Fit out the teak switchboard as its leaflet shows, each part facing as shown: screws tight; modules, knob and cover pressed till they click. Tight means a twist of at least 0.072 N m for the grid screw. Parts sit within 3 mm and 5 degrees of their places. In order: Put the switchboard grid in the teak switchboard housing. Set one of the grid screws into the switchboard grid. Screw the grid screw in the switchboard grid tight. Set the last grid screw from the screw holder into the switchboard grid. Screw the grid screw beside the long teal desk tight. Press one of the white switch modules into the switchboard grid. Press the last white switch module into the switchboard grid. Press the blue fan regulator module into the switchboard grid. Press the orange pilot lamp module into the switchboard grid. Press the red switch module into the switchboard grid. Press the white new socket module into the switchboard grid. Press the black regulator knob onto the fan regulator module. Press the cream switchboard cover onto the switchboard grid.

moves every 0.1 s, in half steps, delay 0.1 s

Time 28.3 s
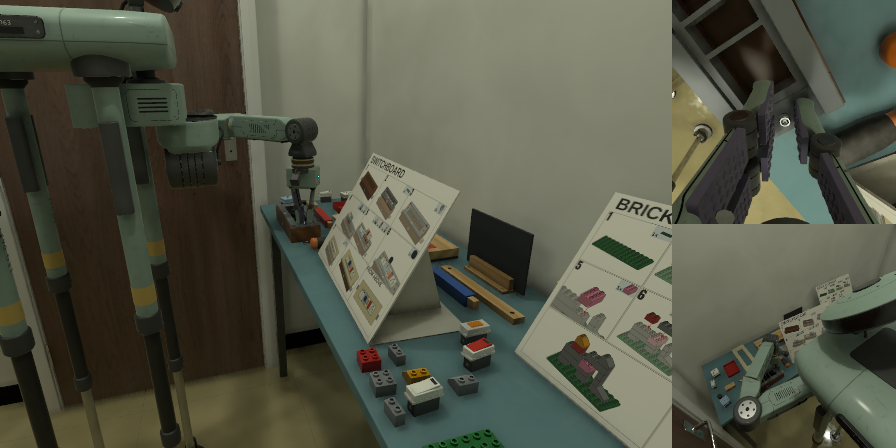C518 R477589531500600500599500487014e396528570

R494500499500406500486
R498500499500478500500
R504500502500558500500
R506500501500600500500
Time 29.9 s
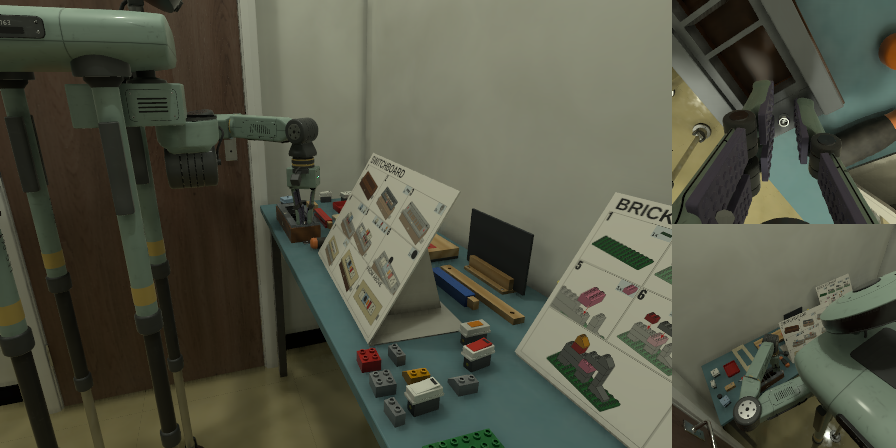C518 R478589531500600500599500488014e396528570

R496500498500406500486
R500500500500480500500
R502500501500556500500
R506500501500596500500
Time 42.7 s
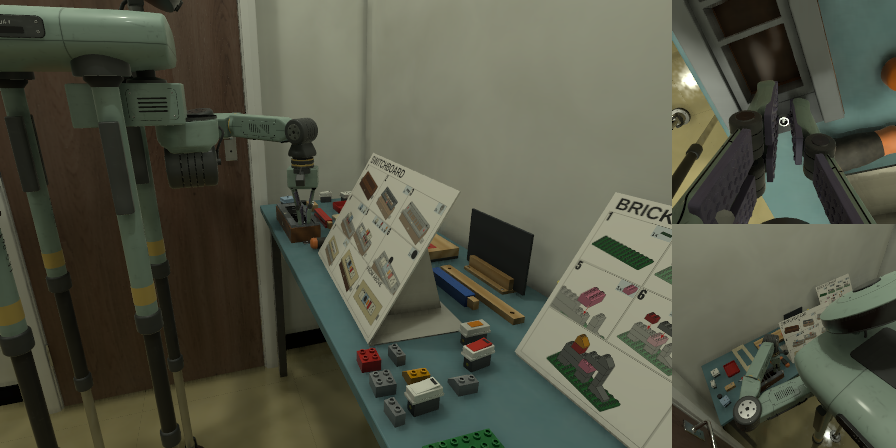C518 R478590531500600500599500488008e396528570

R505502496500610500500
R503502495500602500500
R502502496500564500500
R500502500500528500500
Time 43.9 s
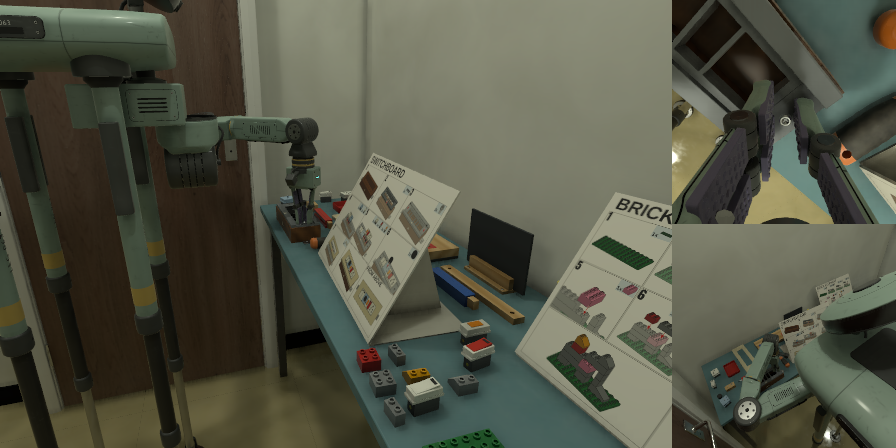C518 R478589531500600500595500470014e397530571

R494502499500394500500
R496502500500410500486
R500502500500478500500
R504502502500556500500
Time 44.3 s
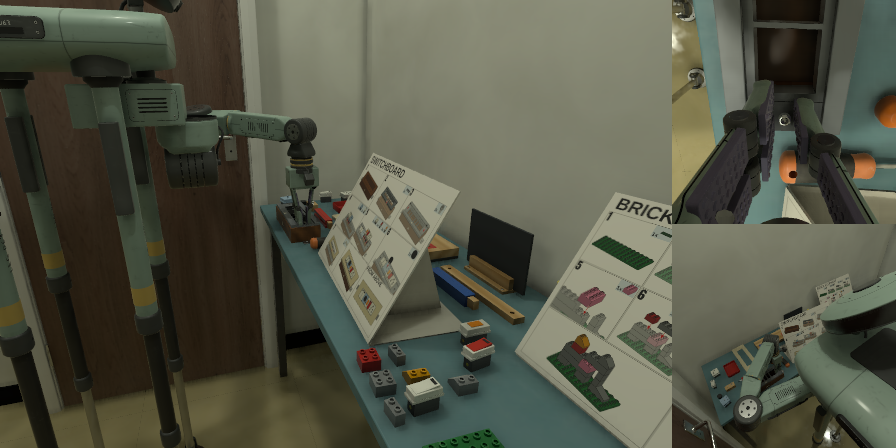C518 R477589530500600500592500540014e395524569

R504502500500596500500
R505502498500604500500
R505502498500608500500
R505502498500610500500
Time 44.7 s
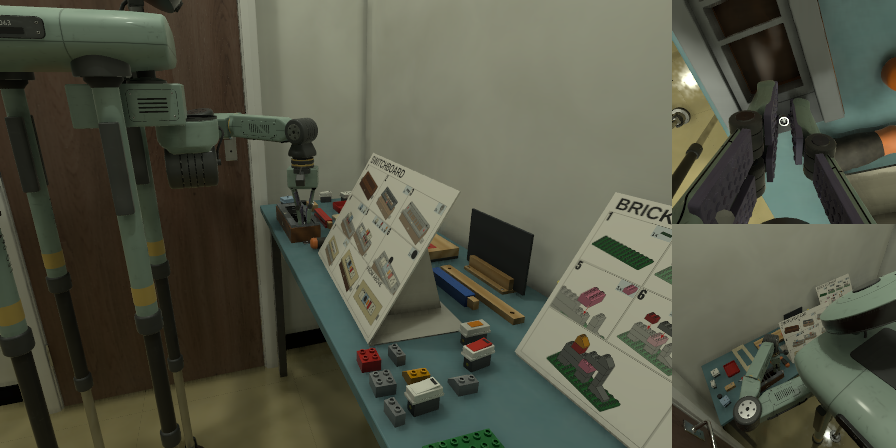C518 R478590531500600500599500488008e396528570

R504502497500606500500
R502502496500592500514
R500502500500522500506
R496502503500444500500e496498498
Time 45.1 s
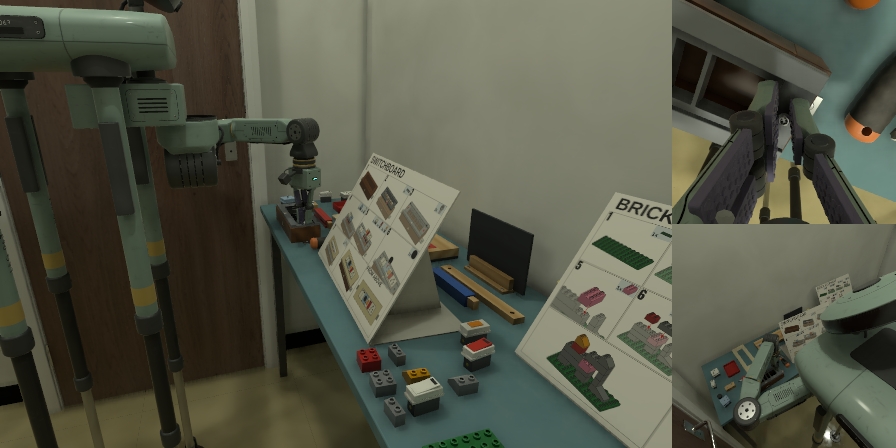C518 R479590530500600500565500424008e398533571

R496502503500402500500
R496504500500394500500
R496504500500392500500
R496504500500396500500
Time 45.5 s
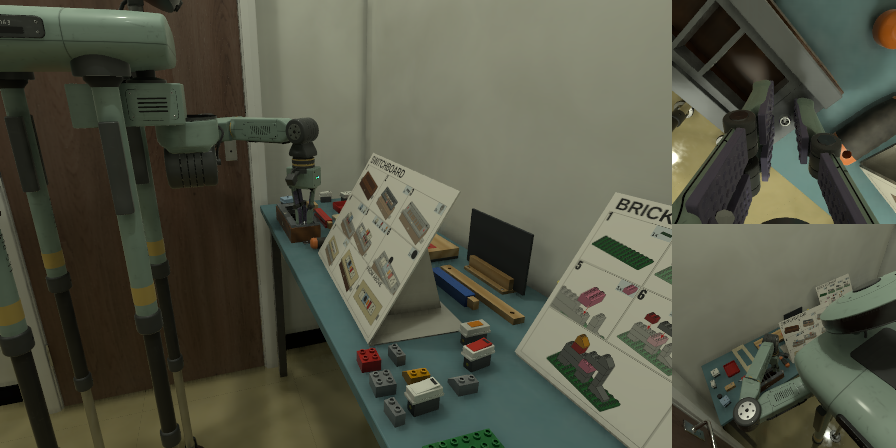C518 R478589531500600500595500469014e397531571

R496502500500394500500
R494504499500408500486
R497504501500478500500
R502502501500556500500
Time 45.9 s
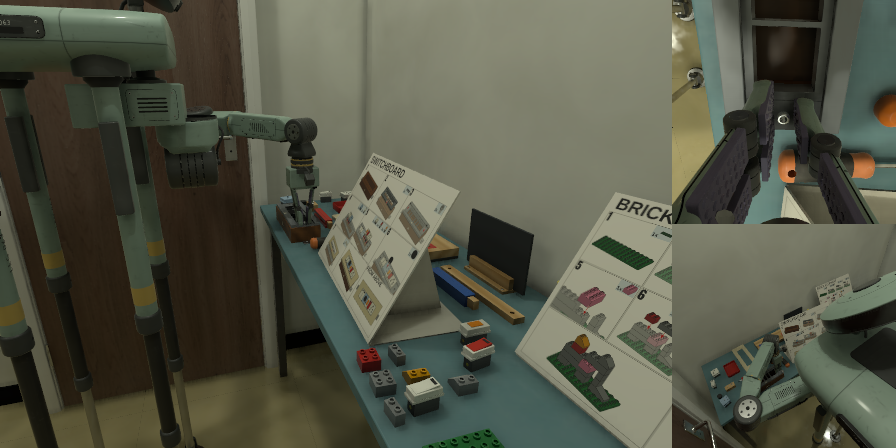C518 R477589530500600500592500540013e395526570

R506502501500598500500
R504502500500606500500
R505502498500610500500
R505502498500608500500
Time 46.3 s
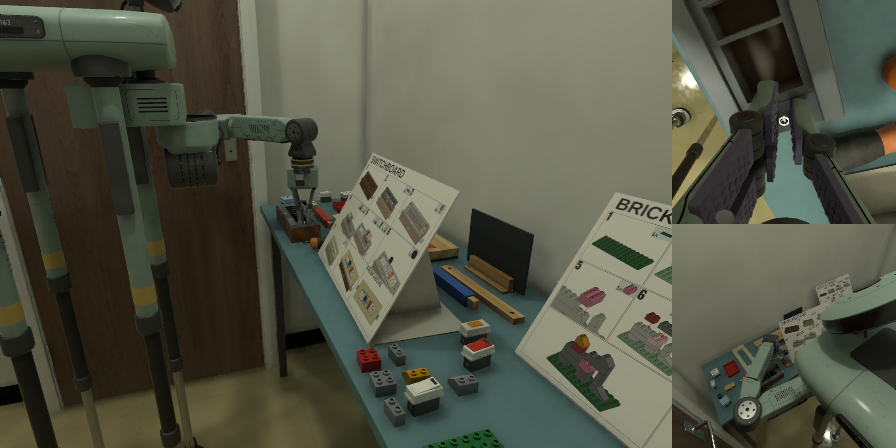C518 R478590531500600500599500487008e396529570

R504502497500608500500
R504502497500596500514
R500502500500524500506
R496502503500446500500
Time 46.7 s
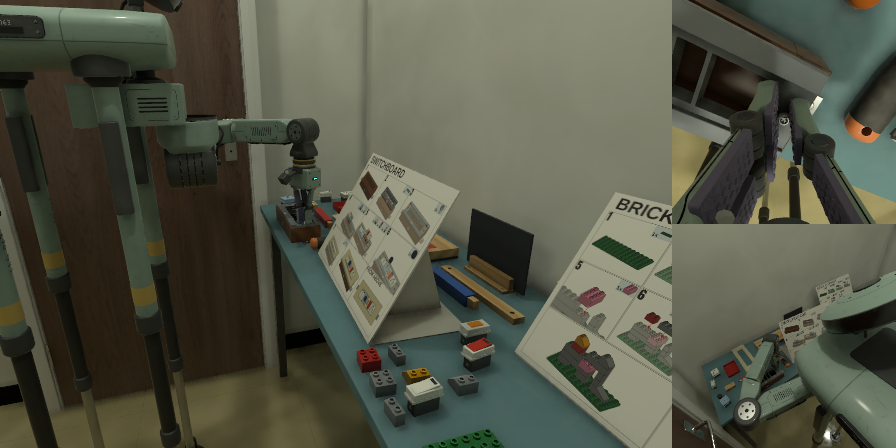C518 R479590530500600500565500424008e398534571

R495502504500404500500
R495504502500394500500
R496504500500394500500
R496504500500392500500
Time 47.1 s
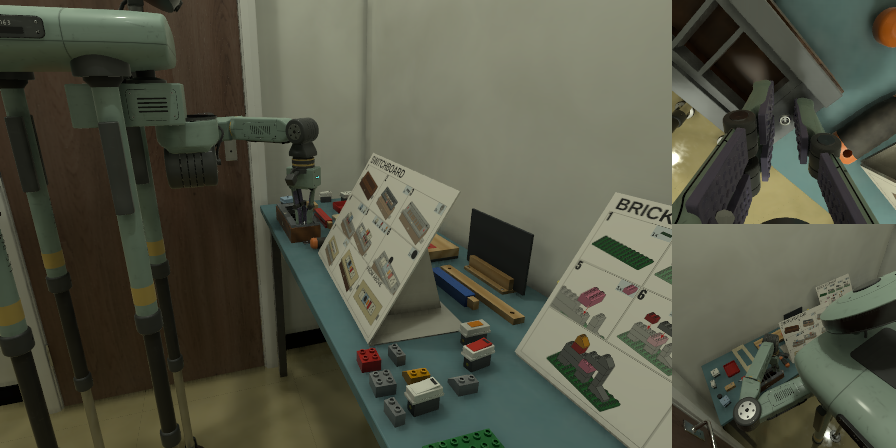C518 R478589531500600500595500468014e397530571

R496504500500392500500
R496504500500408500486
R499504502500480500500
R504504502500558500500
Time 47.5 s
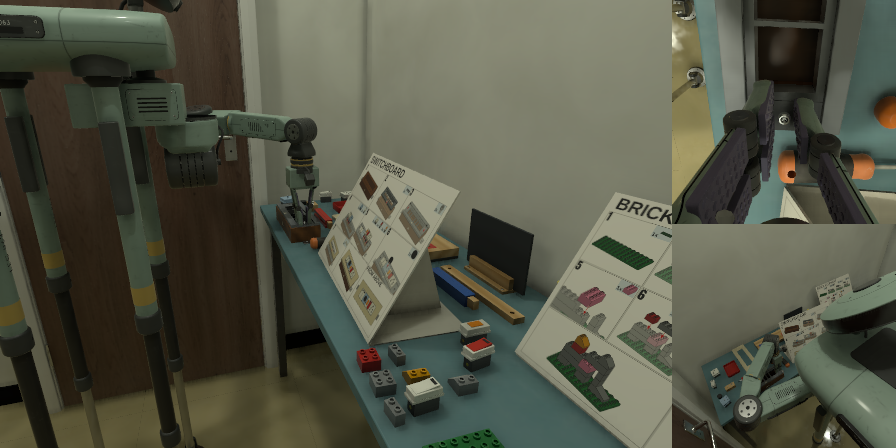C518 R477589530500600500591500541013e396525569

R504502500500598500500
R504502500500608500500
R505502498500610500500
R505502498500606500500
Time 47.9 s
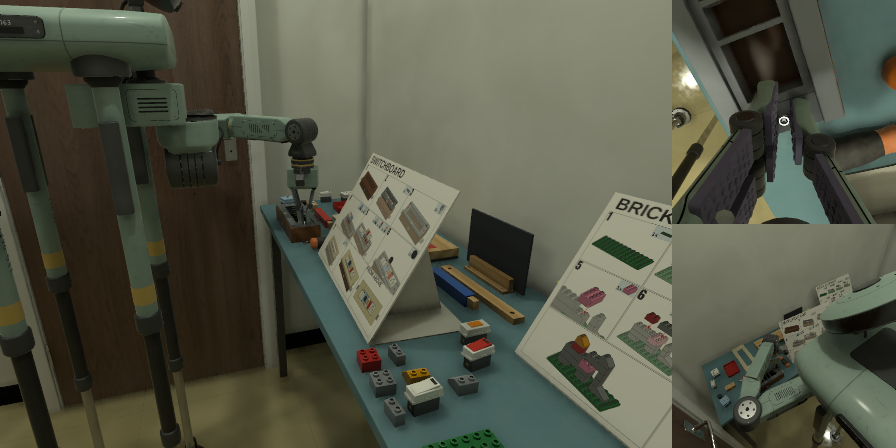C518 R478590531500600500599500487008e396529570

R504502497500610500500
R504502497500604500500
R501502498500566500500
hold
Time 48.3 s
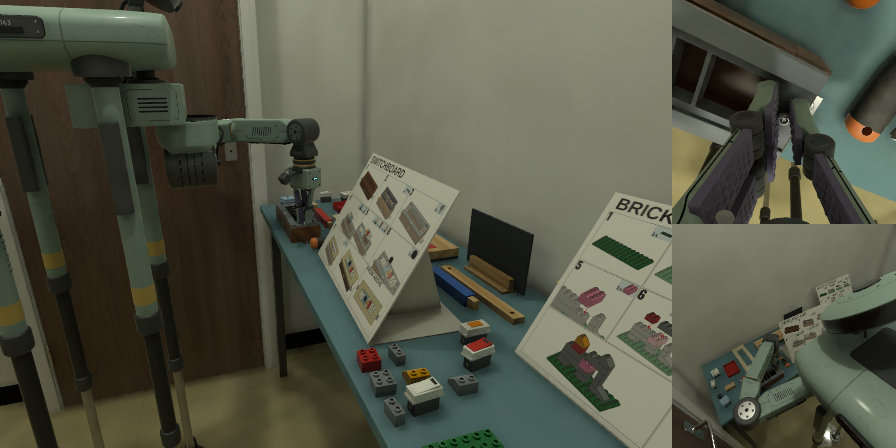C518 R479590530500600500564500423008e398533571

R500502500500506500500
hold
R500502500500494500514
R497502501500458500506
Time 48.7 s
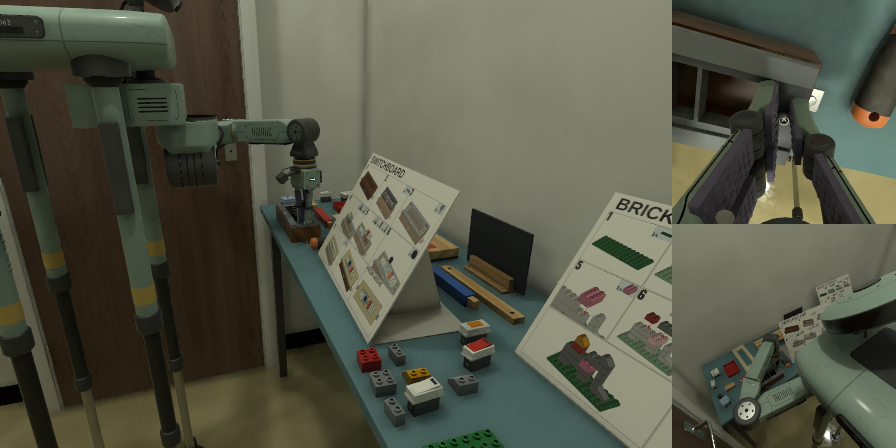C518 R479590530500600500555500416008e399534571

R496502503500420500500e492492498
R495504504500400500500
R496504503500396500500
R495504502500394500500
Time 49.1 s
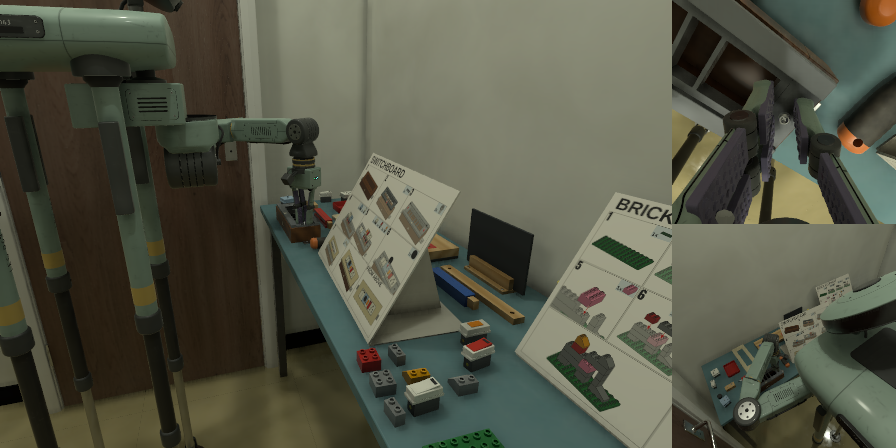C518 R478589531500600500587500451014e398532571

R495504502500394500500
R493504501500392500500
R496504500500408500486
R500504500500480500500
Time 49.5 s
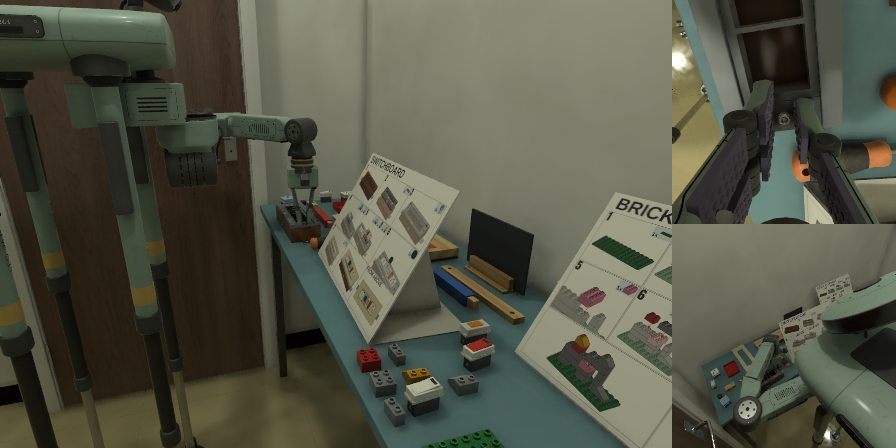C518 R477589531500600500597500526014e396527570

R504504500500556500500
R506504501500598500500
R506504501500608500500
R505504498500608500500
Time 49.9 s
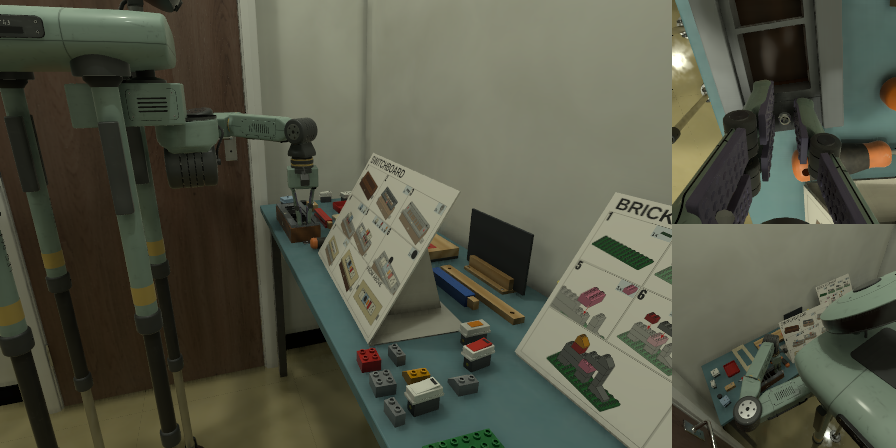C518 R477589531500600500600500507014e396528570

R505504498500606500500
R504502497500608500500
R504502497500594500505
R500502500500522500500
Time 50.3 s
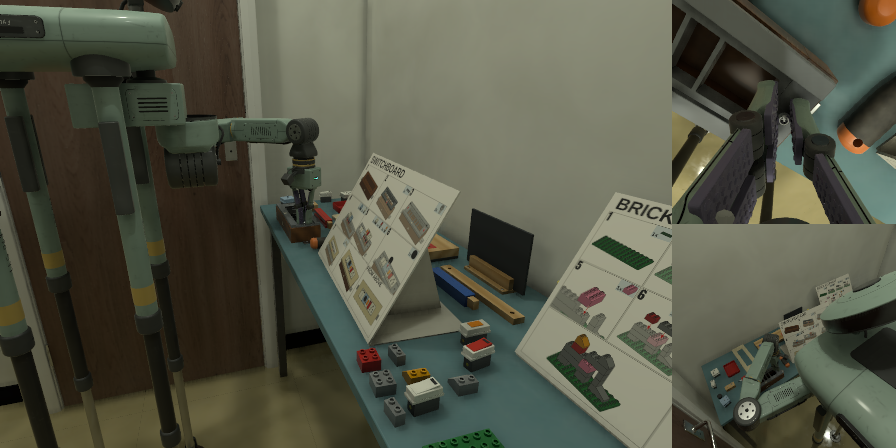C518 R478590530500600500576500435008e398533571

R496502503500446500500
R496504503500402500500
R495504502500392500500
R496504500500392500500
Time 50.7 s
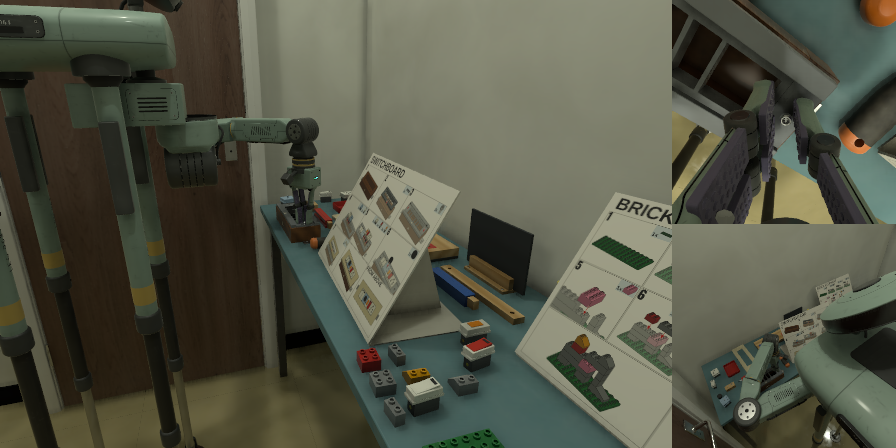C518 R478589531500600500587500450014e397531571

R496504500500392500500
R496504500500396500500e493484496
R496504500500408500487
R498504499500478500500
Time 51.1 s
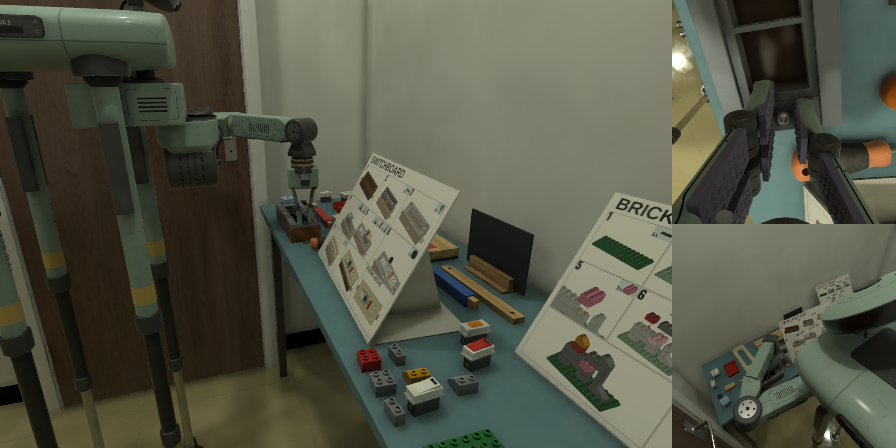C518 R477589531500600500597500525014e396527570

R502504501500556500500
R504504500500598500500
R505504498500606500500
R505502498500608500500
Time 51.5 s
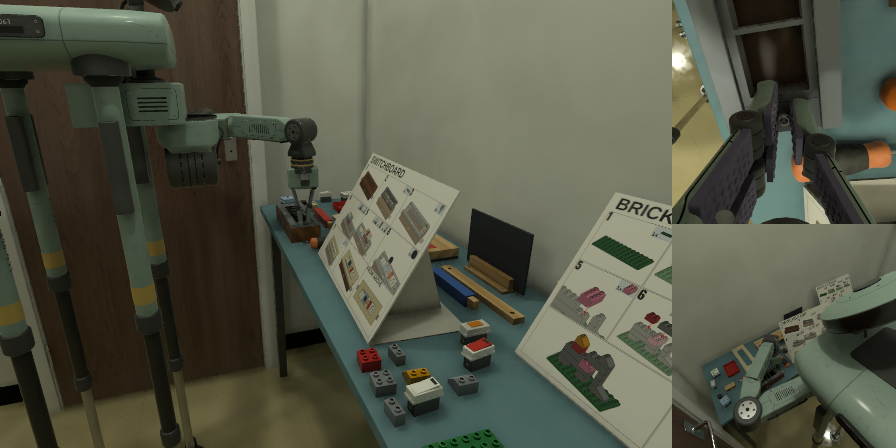C518 R477590531500600500600500507008e396528570

R505502498500610500500
R505502496500610500500
R502502496500596500514
R500502500500522500506
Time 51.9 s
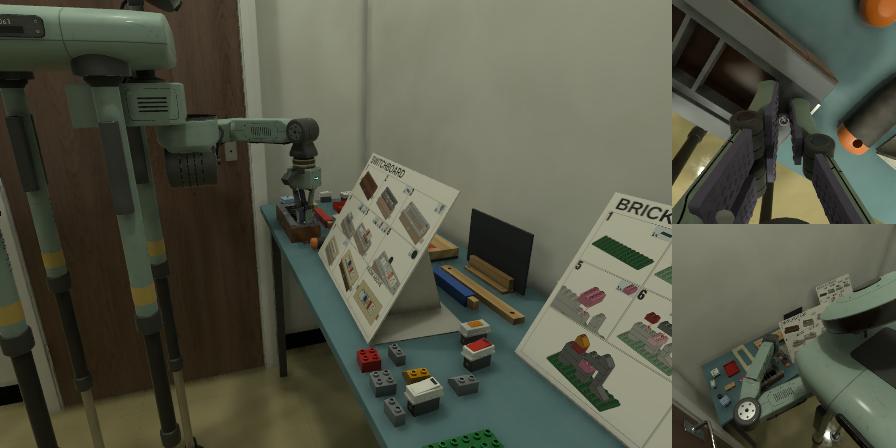C518 R479590530500600500576500435008e398533571

R496504503500446500500
R496504503500404500500
R496504500500396500500
R496504500500394500500
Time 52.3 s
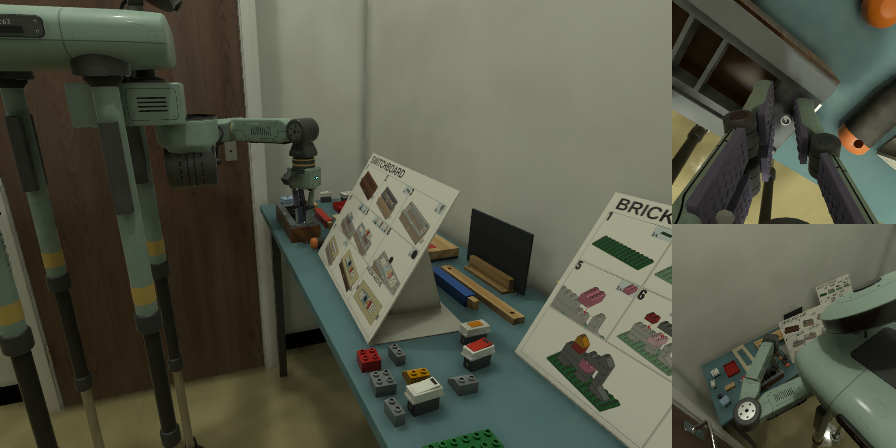C518 R478589531500600500587500452014e397532571

R495504502500394500500
R495504502500394500500
R496504500500408500486
R498504499500480500500
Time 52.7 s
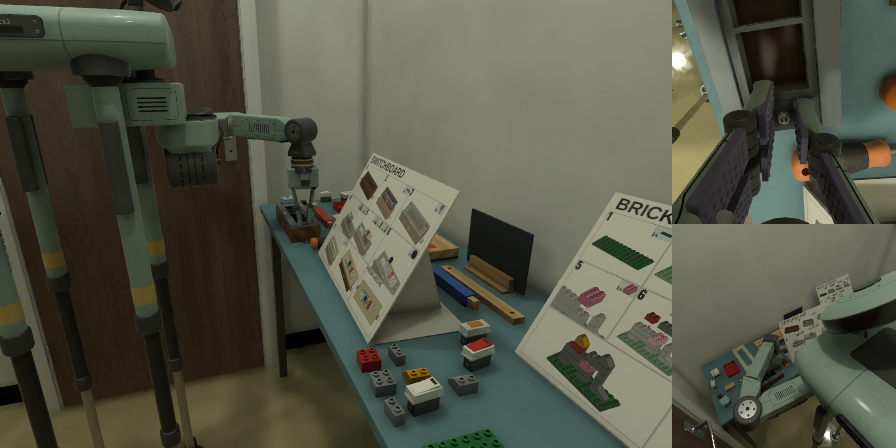C518 R477589530500600500597500526014e396526570

R502504501500556500500
R504504500500598500500
R504504500500608500500e508532506
R505504498500608500500
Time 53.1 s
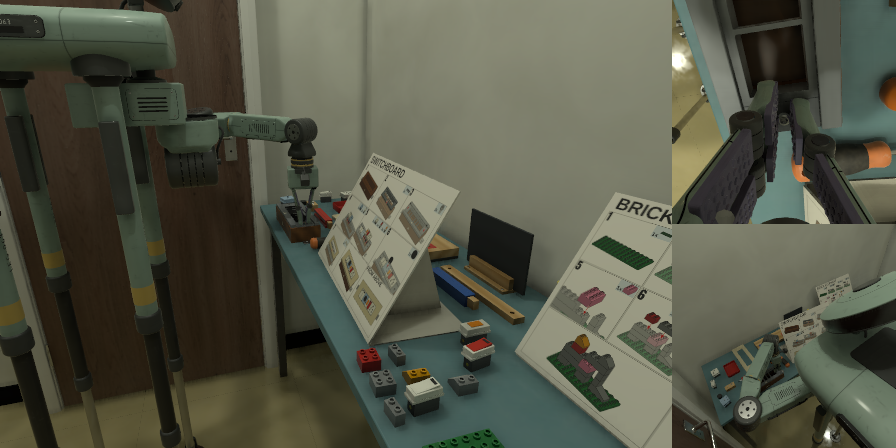C518 R477590531500600500600500506008e396528570

R505504498500610500500
R504504497500608500500
R504504497500602500500
R501504498500566500500
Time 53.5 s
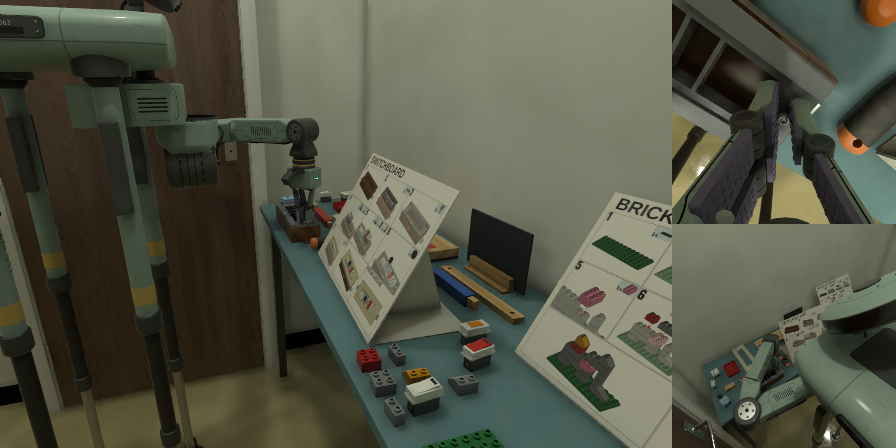C518 R478590530500600500577500436008e398533571

R500504500500528500500
hold
hold
R497504501500458500514
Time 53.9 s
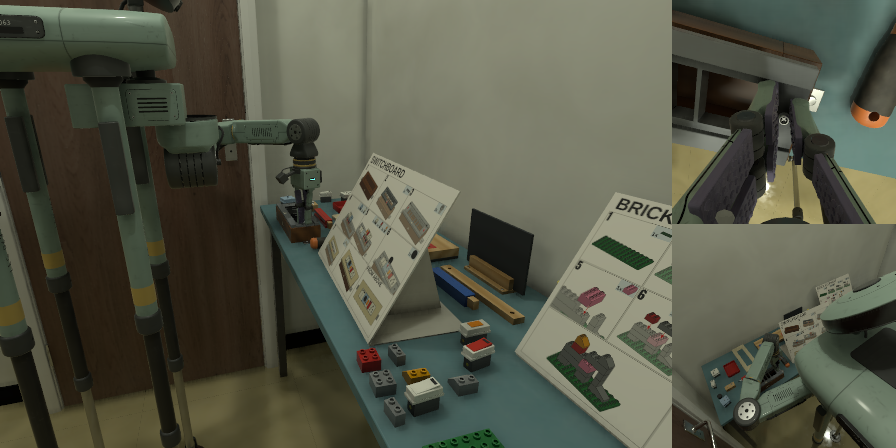C518 R479590530500600500555500416008e399535571

R496504503500416500506
R495504504500398500500
R494504503500394500500
R494504499500392500500
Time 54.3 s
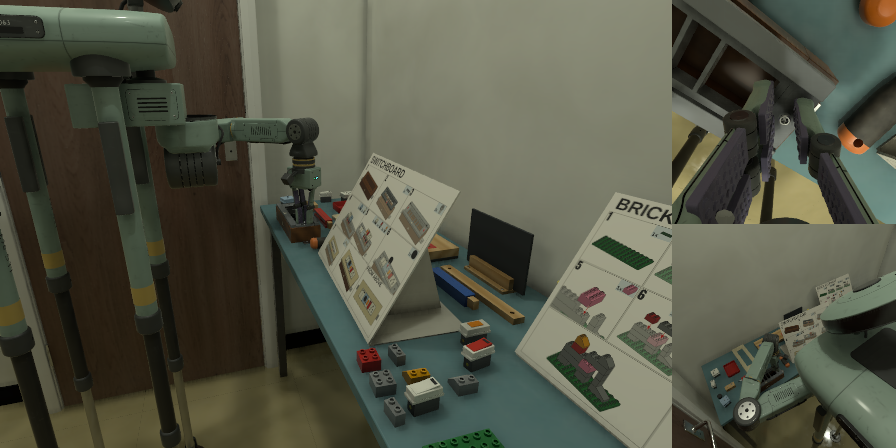C518 R478589531500600500587500451014e397532571

R495504497500392500500
R496504500500392500500e493484496
R496504500500408500486
R500504500500480500500
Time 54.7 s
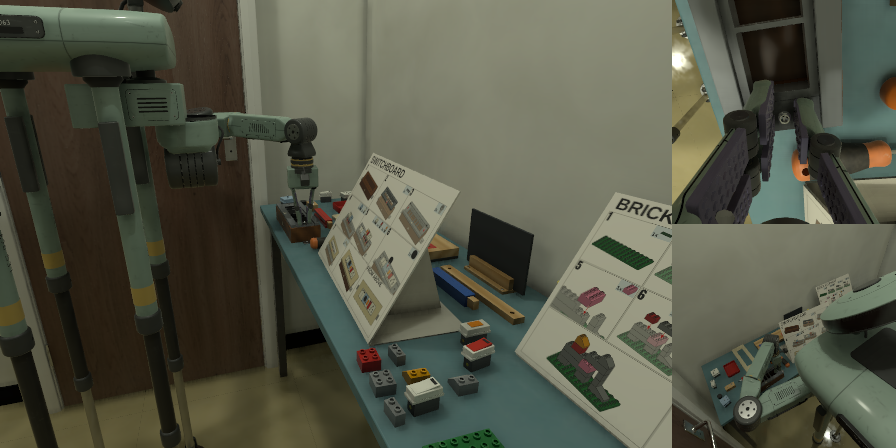C518 R477589530500600500597500526014e396527570

R502504501500556500500
R504504500500598500500
R504504500500608500500
R505504498500610500500
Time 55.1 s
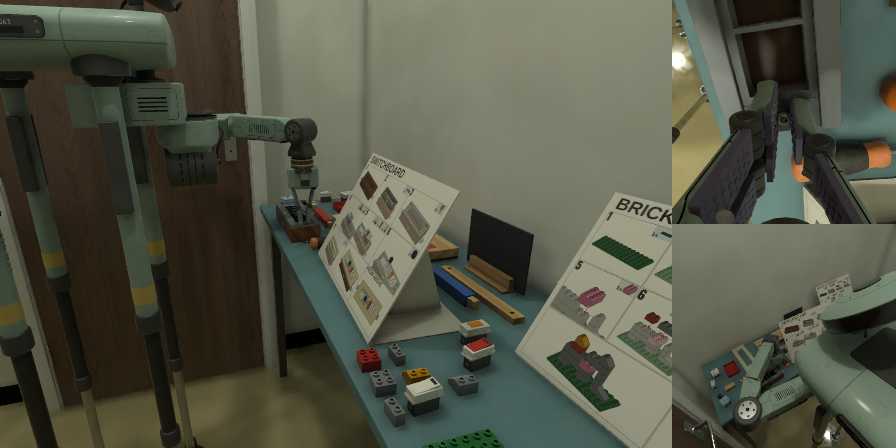C518 R477590531500600500600500507008e396529570

R505504498500610500500
R504504497500608500500
R504504497500596500514
R500504500500524500506
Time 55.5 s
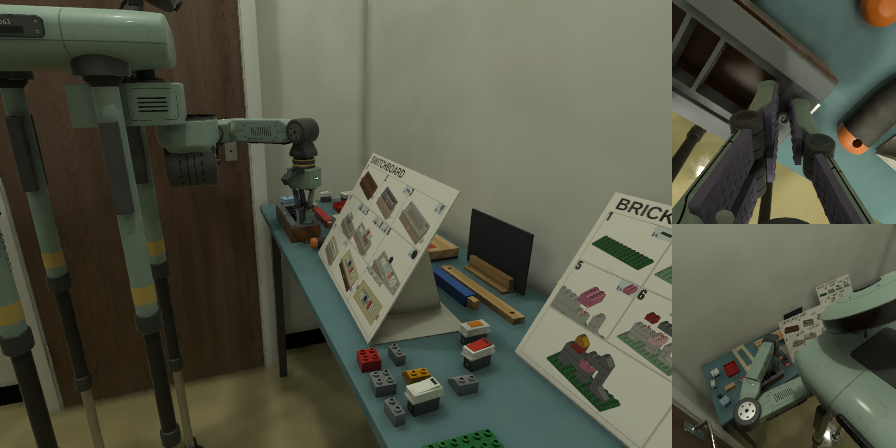C518 R478590530500600500577500436008e398533571

R496504503500446500500
R495504504500404500500
R495504502500394500500
R496504500500392500500
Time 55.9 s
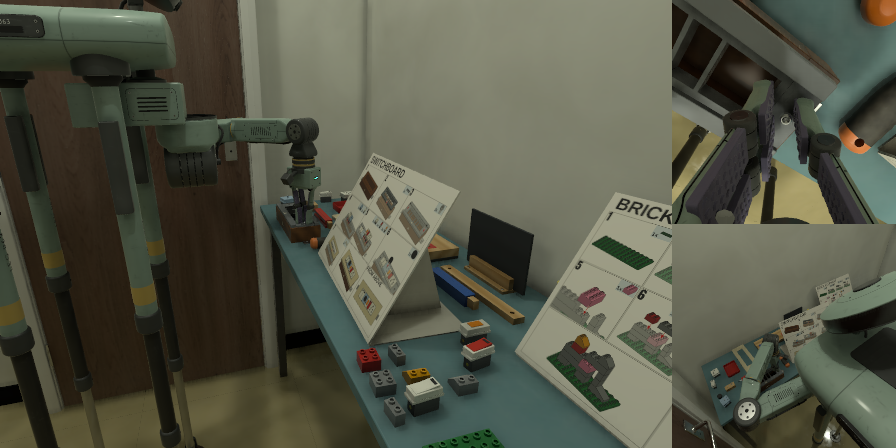C518 R478589531500600500587500450014e397532571

R496504498500392500500
R496504500500392500500
R496504500500410500486
R497504501500478500500
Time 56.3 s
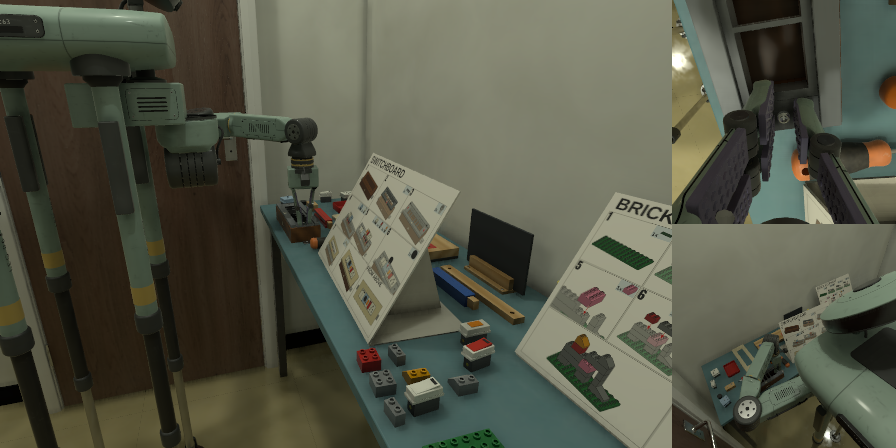C518 R477589530500600500597500525014e396527570

R504504502500554500500
R506504501500598500500
R505504498500608500500e510534507
R505504498500610500500
